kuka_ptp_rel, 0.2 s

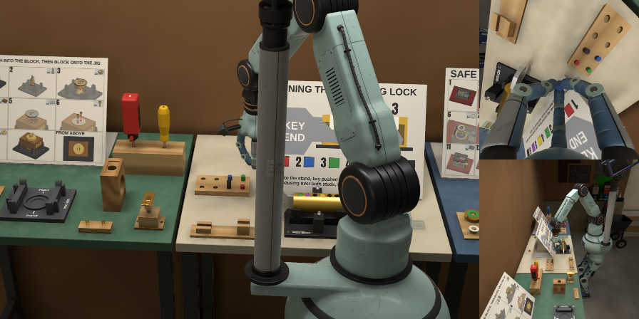R joints -32 29 108 -4 38 34, 402 256 122, 0 0 -100, 100 1 0, 7, tips 0 -11 146, 11 6 146, -9 5 145. Torso joints 318. Base. Camera -1268 193 1163, 85 5 -53, 7 -100 1

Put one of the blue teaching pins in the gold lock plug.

PTP_REL {A1 2.06, A2 -3.30, A3 6.41, A4 -0.09, A5 -3.18, A6 -1.86}
GRIP(0.0)
